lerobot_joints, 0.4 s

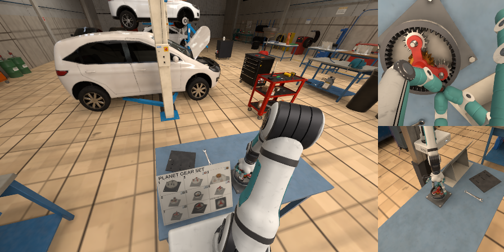R joints 41 26 124 0 30 -130, 382 -280 110, 0 0 -100, 1 100 0, 8, tips 0 -12 133, 100 -32 140, 7 10 133, -7 10 133, -99 -32 140. Torso joints 805. Base. Camera 25 165 883, 76 -18 -63, -23 -97 0
{"j1.pos": 40.9, "j2.pos": 25.9, "j3.pos": 124.0, "j4.pos": -0.4, "j5.pos": 30.1, "j6.pos": -129.8, "grip.pos": 5, "thumb_x.pos": 0.0, "thumb_y.pos": -12.0, "thumb_z.pos": 132.6, "index_x.pos": 99.8, "index_y.pos": -32.4, "index_z.pos": 139.5, "middle_x.pos": 7.3, "middle_y.pos": 9.5, "middle_z.pos": 133.4, "ring_x.pos": -7.4, "ring_y.pos": 10.2, "ring_z.pos": 132.8, "little_x.pos": -98.7, "little_y.pos": -32.0, "little_z.pos": 139.7, "t1.pos": 805.0, "forward.pos": 0.0, "left.pos": 0.0, "turn_left.pos": 0.0}

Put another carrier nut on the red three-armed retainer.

{"j1.pos": 41.1, "j2.pos": 28.6, "j3.pos": 123.9, "j4.pos": -0.4, "j5.pos": 27.6, "j6.pos": -129.4, "grip.pos": 0, "thumb_x.pos": 0.0, "thumb_y.pos": -9.9, "thumb_z.pos": 130.8, "index_x.pos": 99.7, "index_y.pos": -32.5, "index_z.pos": 139.6, "middle_x.pos": 5.4, "middle_y.pos": 7.5, "middle_z.pos": 131.9, "ring_x.pos": -6.3, "ring_y.pos": 8.2, "ring_z.pos": 131.5, "little_x.pos": -98.8, "little_y.pos": -32.0, "little_z.pos": 139.6, "t1.pos": 805.0, "forward.pos": -0.1, "left.pos": 0.0, "turn_left.pos": 0.0}
